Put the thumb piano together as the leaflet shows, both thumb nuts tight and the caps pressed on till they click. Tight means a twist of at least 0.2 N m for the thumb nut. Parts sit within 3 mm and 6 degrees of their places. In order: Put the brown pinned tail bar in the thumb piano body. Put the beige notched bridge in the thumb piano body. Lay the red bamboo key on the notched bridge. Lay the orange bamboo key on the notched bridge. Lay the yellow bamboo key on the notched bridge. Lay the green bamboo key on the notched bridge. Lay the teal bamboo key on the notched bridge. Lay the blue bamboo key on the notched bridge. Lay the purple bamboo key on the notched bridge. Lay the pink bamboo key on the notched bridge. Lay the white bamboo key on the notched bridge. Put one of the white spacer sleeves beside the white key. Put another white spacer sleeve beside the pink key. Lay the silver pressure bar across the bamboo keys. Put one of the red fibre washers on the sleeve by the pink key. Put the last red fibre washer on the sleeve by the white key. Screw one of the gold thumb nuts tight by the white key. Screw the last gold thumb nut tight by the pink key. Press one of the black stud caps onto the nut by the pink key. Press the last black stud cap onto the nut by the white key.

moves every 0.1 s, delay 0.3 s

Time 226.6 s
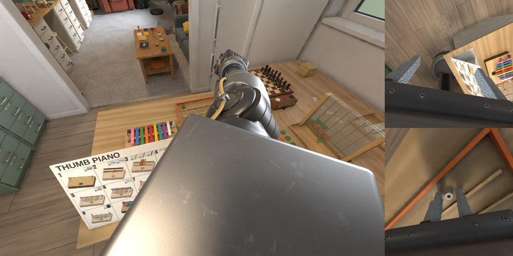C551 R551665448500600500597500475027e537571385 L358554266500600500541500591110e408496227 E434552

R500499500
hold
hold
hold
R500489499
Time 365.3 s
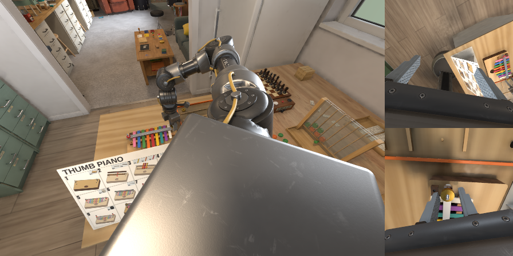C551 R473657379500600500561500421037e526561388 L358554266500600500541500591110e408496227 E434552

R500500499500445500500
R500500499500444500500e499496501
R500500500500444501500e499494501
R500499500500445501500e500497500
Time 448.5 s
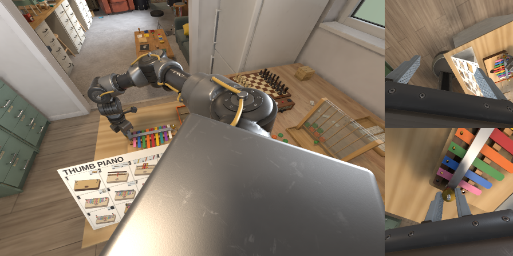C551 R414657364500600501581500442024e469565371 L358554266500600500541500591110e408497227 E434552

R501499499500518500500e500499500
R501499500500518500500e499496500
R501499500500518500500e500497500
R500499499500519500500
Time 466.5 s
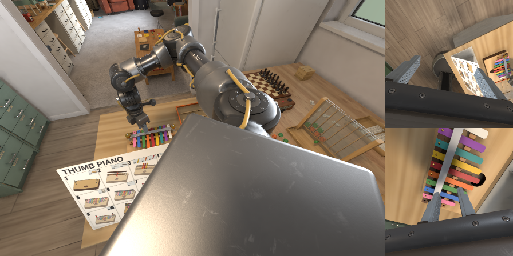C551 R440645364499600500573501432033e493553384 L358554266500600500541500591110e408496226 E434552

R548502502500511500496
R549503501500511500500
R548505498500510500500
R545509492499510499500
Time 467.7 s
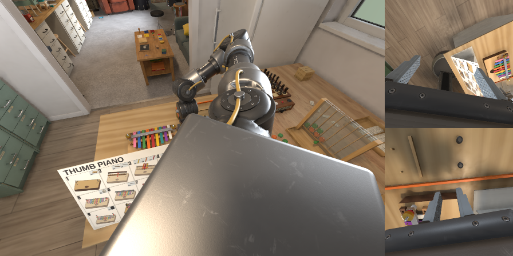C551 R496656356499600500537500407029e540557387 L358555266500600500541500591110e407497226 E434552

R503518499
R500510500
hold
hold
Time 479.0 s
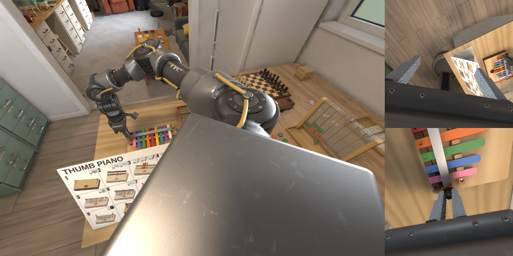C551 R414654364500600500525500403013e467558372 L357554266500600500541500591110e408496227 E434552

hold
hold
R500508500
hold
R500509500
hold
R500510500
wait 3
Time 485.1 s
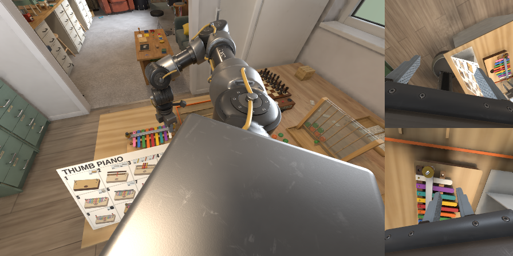C551 R470644365500600500559500419030e522550389 L358554266500600500541500591110e408496227 E434552

R543514488500493500500
R543515488500493500500
R543516488500492500500
R542516488500492500500
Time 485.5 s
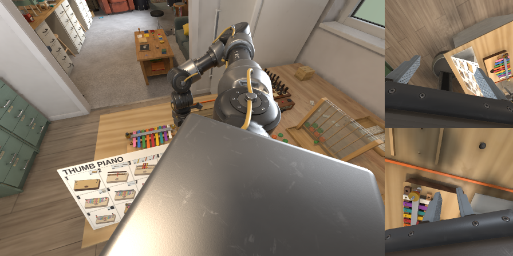C551 R492649363500600500569500428030e540551387 L358555266500600500541500591110e408497227 E434552

R540517488500493500500
R532521490500495500500
R522524493500496500500
R511523497
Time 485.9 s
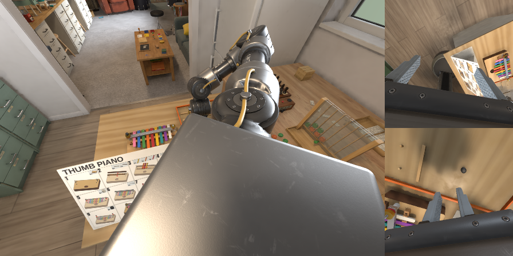C551 R509655358500600500577500436030e555552383 L358554266500600500541500591110e408496227 E434552

R503518499
R500510500
hold
hold
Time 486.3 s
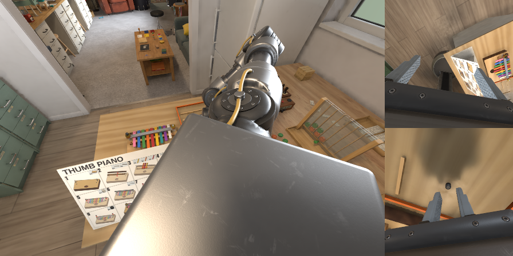C551 R519665355500600500580500441030e558553381 L358554266500600500541500591110e408496227 E434552

hold
hold
hold
hold
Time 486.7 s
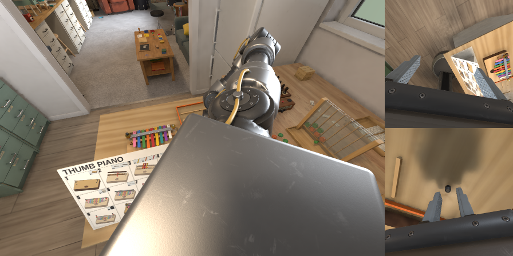C551 R520667355500600500580500441030e557554382 L358554266500600500541500591110e408496227 E434552

R499503500
R499506500500500500503
R500509501
R499510502
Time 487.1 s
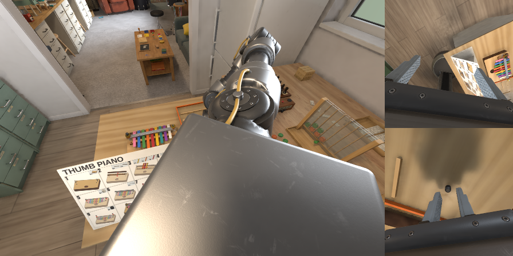C551 R519667355500600500580500440030e557554382 L358554266500600500541500591110e408496227 E434552

R500510501
R500509500500499500503
R500506500500499500503
R500504500500500500503
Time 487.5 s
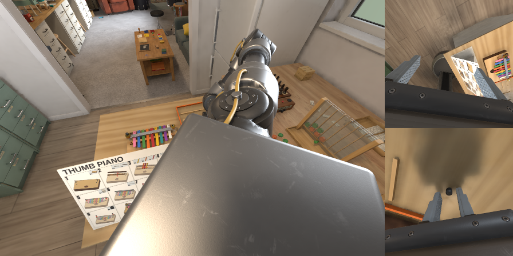C551 R519671356500600500580500440030e554555383 L358554266500600500541500591110e408496227 E434552

R500503499500500500503
R500501499500500500496
hold
hold
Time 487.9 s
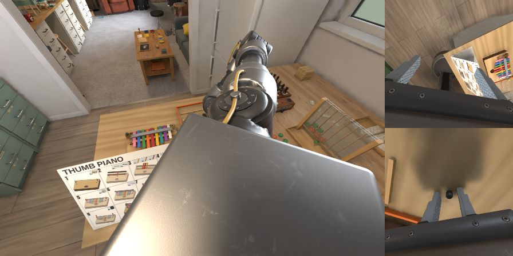C551 R519674356500600500581500441033e552557384 L358554266500600500541500591110e408496227 E434552

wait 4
R500501500500500500471
hold
hold
R500500499
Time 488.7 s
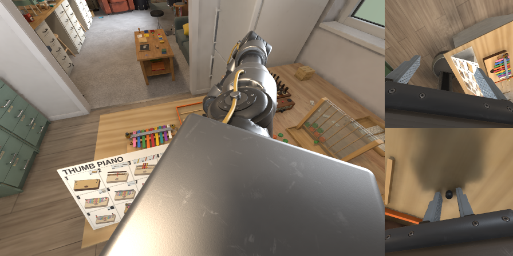C551 R519674356500600500581500441029e551557384 L358554266500600500541500591110e408496227 E434552

hold
hold
hold
hold
hold
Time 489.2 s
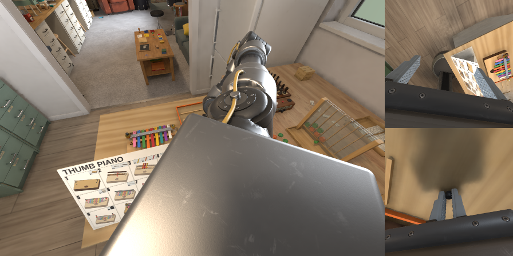C551 R519674356500600500581500441013e551557384 L358554266500600500541500591110e408496227 E434552

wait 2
R499490500500498500500
R498480501500495500500
R495470503500491500500
R491465504500488500500
R483466509500486499500
R475473513500484499500
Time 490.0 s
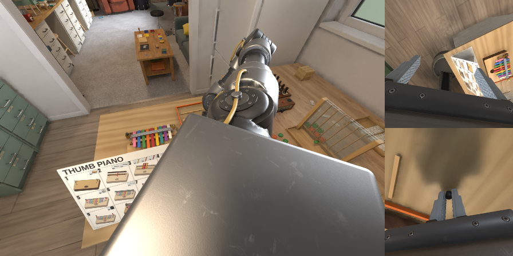C551 R519669356500600500584500445013e554555383 L358554266500600500541500591110e408496227 E434552

R468481516500483499500
R465487517500483500500
R464488518500483500500
R464487518500483500500
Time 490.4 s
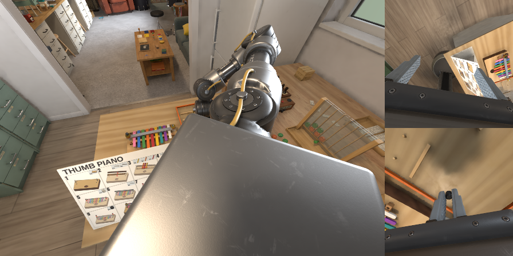C551 R510656360500600500593500464013e557552382 L358554266500600500541500591110e408496227 E434552

R465486518500483500500
R465487518500483500500
R464487518501483500500
R465488519501484500500
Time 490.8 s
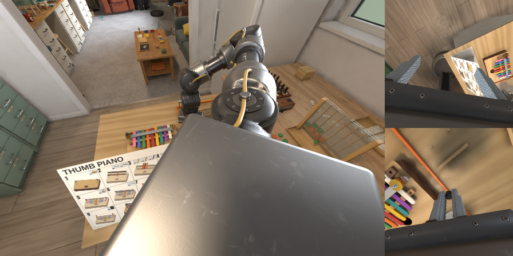C551 R496650368500600499599500488013e547552385 L358554266500600500541500591110e408496227 E434552

R467494518500485500500
R471500515500487500500
R477504512500490501500
R486505508500494501500
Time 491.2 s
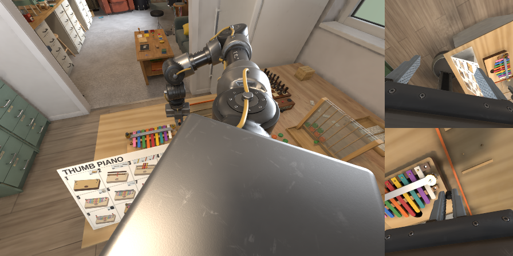C551 R481645375501600500599499512013e536552388 L358554266500600500541500591110e408496227 E434552

R493504504
R498501501501499500500
hold
hold
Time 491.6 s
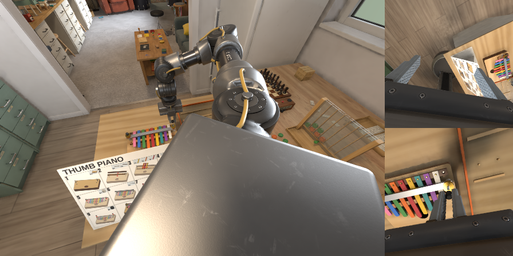C551 R473647380500600499597500525013e527553389 L358554266500600500541500591110e408496227 E434552

hold
R500503499
R500506498
R501508498
R501508499
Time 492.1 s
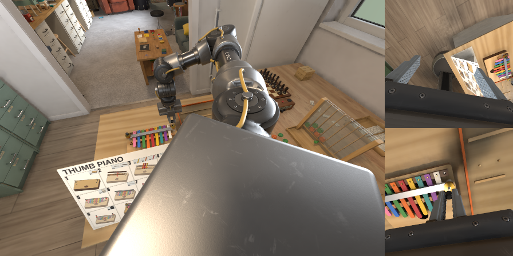C551 R472647380500600500597500525013e526553389 L358554266500600500541500591110e408496227 E434552

R501507499
R501504499
R500502500
hold
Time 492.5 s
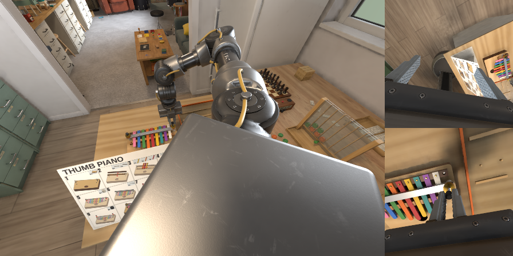C551 R473650380500600500597500525013e526554389 L358554266500600500541500591110e408496227 E434552

hold
hold
hold
R501500500
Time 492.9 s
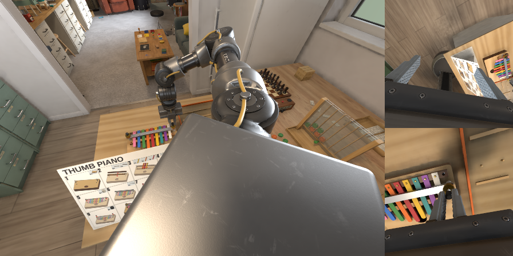C551 R473651380500600500597500525013e526555389 L358554266500600500541500591110e408496227 E434552

R501501501
R501503501
R500503500
R500502499
R500502499
hold
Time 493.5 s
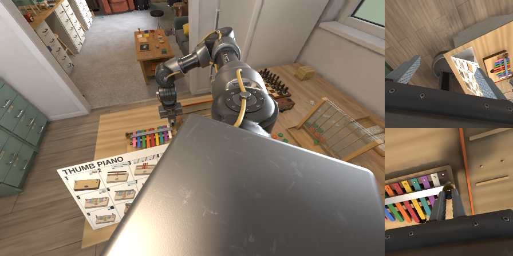C551 R473652380500600500597500525013e526555389 L358554266500600500541500591110e408496227 E434552

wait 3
R500500500
R500501500
hold
R500501500
R500502500
